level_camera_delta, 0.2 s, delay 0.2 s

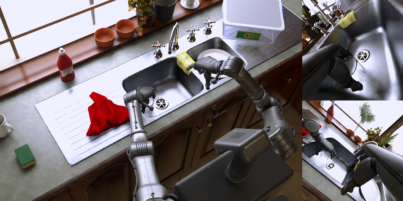R 278 1362 1139, -12 98 13, -68 -18 71, 83, tips 18 -13 147, 18 124 147, 7 52 88, -12 47 81, -25 47 72. L 39 1623 1159, 5 99 10, -44 11 -89, 99, tips 17 3 148, 25 -114 150, 5 -114 149, -15 -114 145, -32 -112 128. Camera 1675, 3 81 59, 100 -4 0

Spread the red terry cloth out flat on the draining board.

R500500500500500500501t500500500i501500500m500500501r500501497l500500499 L501453499500500500499t500500500i500500500m500500500r500500500l499497498
